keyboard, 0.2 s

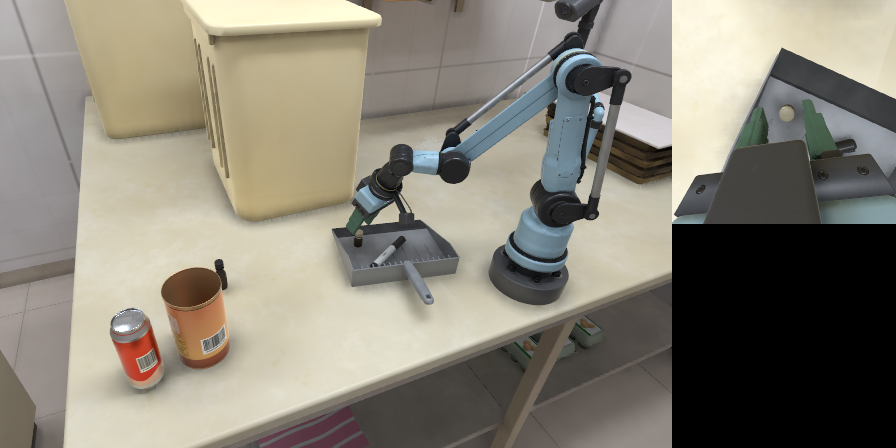R 77 589 834, -30 91 29, 69 0 73, 42. Camera 664, 2 58 81, 100 -4 0

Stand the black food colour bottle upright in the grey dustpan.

> a20 r26 s15 q4
